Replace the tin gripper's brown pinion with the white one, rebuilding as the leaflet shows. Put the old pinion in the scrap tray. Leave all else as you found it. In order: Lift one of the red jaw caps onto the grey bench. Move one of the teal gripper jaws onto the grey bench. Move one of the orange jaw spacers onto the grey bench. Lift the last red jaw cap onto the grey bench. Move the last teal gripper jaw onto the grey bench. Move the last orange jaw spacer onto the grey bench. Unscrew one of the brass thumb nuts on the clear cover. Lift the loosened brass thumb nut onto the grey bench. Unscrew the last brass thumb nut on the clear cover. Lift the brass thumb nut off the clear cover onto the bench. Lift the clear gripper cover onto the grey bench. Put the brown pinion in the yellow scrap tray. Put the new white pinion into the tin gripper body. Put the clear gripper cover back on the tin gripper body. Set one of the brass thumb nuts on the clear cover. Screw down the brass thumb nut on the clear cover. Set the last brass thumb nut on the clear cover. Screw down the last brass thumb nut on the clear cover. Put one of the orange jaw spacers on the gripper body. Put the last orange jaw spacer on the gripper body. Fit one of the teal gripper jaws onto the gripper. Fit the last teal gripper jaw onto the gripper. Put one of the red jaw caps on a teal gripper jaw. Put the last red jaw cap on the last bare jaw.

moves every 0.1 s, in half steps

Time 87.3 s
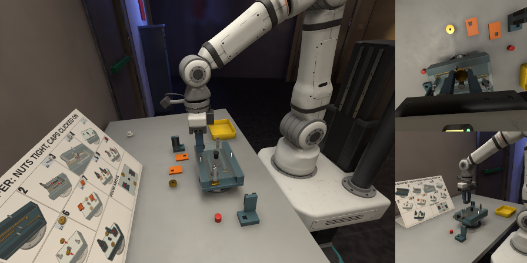C530 R499584368500600500506500600026e579486385

R497488589500546500500
R498498599502564499500
R497518601502578499500
R499540596502588499500
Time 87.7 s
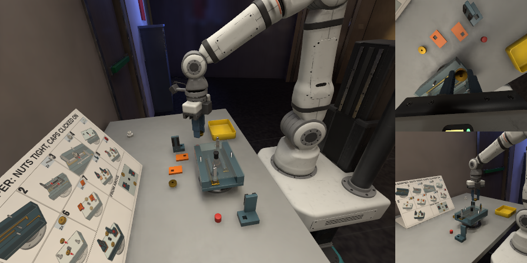C530 R499586389500600499553501585026e581486387

R500564577502594501500
R500584558502592501500
R499596539502584499500
R498600527502574499500
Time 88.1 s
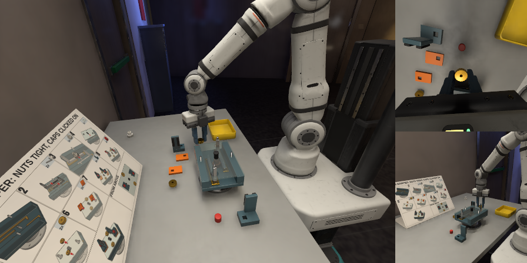C530 R499604400501600499593500536026e571487390

R500584513502556501500
R503562505502536501500
R502540501500518500500
R500524500500506500500
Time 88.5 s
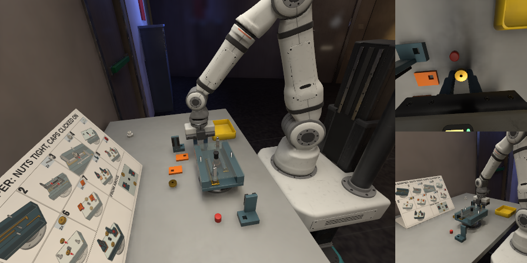C530 R499616401500600500599500513026e561489392

R500510500
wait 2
R500502500500500500514
R500502500500500500513
hold
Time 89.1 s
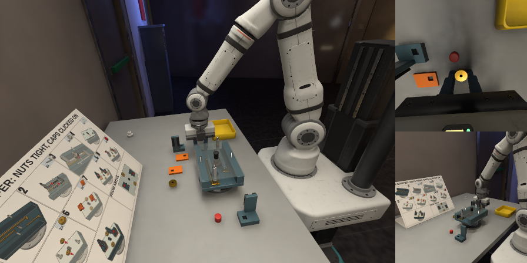C530 R499617401500600500599500513029e560490392

R500502500
hold
hold
hold
hold
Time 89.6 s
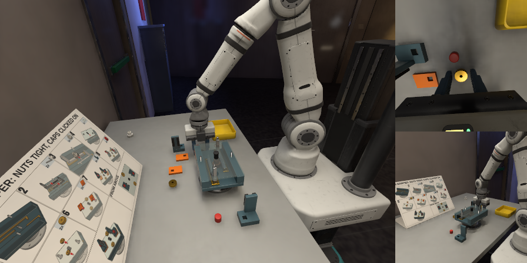C530 R499617401500600500599500513039e560490392

R501470498
R501438496500500500492
R506412487
R509402476
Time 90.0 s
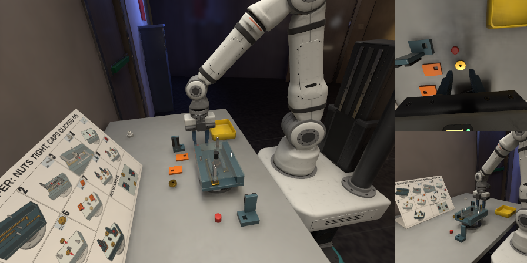C530 R499603399500600500599500513031e569487390

R513398462
R519402451
R522414438
R526432426
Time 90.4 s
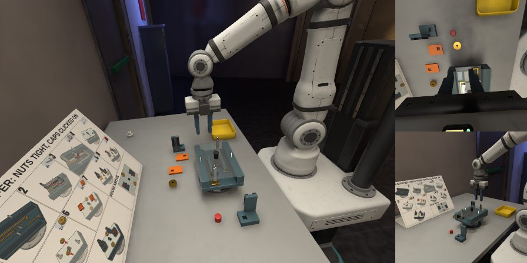C530 R503583388499600501599501513031e586486388

R530468413
R532502405
R533530410
R528544425
